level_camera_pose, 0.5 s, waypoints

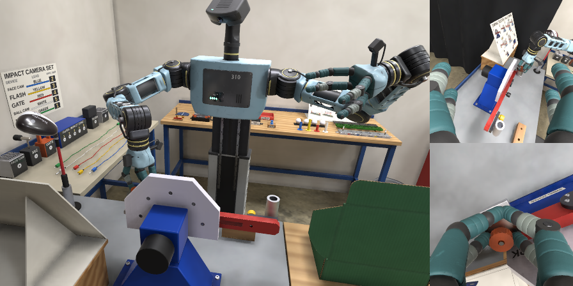R -205 466 725, 0 100 0, 83 0 -56, 0, tips 19 -3 130, 19 6 131, -19 20 131, -19 -21 130. L 257 135 619, -94 30 -18, -25 -19 95, 112, tips 18 66 131, 19 -66 131, -19 -66 131, -19 66 131. Base. Camera 1513, 2 39 92, 100 -4 0
R449616431500600500583500444000t500500500i500500500m500500500r500500500 L564534405406530482475481595112t500500500i500500500m500500500r500500500 B500500500

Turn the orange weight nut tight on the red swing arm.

R449616431500600500582500443000t500504495i500486489m500478490r500522491 L565534405406530482475480595112i500500499m500499500
